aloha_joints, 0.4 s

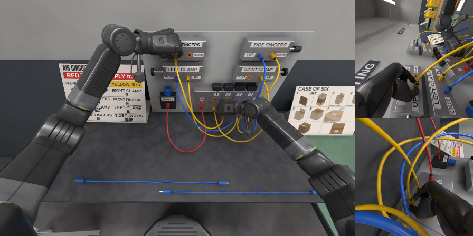R joints 39 40 -41 86 56 -45 -75, 610 -243 81, 72 -24 -65, 17 97 -17, 0, tips 15 38 124, 16 57 125, 7 45 63, -10 43 56, -22 42 51. L joints 64 19 -37 89 65 -58 -52, 607 5 367, 72 -24 -66, 1 94 -34, 2, tips 14 -34 124, 16 -58 126, 6 -45 63, -10 -43 56, -22 -42 51. Torso joints 379. Base. Head 0 48. Camera 70 -1 619, 67 0 -74, 0 -100 0
[1.125, 0.329, -0.643, 1.553, 1.135, -1.014, -0.907, 0.02, 0.014, -0.034, 0.124, 0.016, -0.058, 0.126, 0.006, -0.045, 0.063, -0.010, -0.043, 0.056, -0.022, -0.042, 0.051, 0.684, 0.691, -0.713, 1.498, 0.969, -0.785, -1.307, 0.00, 0.015, 0.038, 0.124, 0.016, 0.057, 0.125, 0.007, 0.045, 0.063, -0.010, 0.043, 0.056, -0.022, 0.042, 0.051, 0.379, 0.000, 0.000, 0.000, 0.000, 0.838]

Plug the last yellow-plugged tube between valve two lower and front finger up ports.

[1.126, 0.329, -0.643, 1.548, 1.136, -1.012, -0.911, 0.00, 0.016, -0.061, 0.114, 0.021, -0.031, 0.113, 0.006, -0.045, 0.063, -0.011, -0.044, 0.055, -0.021, -0.042, 0.051, 0.652, 0.720, -0.704, 1.555, 0.953, -0.783, -1.278, 0.00, 0.015, 0.060, 0.113, 0.021, 0.031, 0.113, 0.007, 0.045, 0.063, -0.010, 0.043, 0.056, -0.021, 0.042, 0.051, 0.379, 0.000, 0.000, 0.000, -0.001, 0.837]
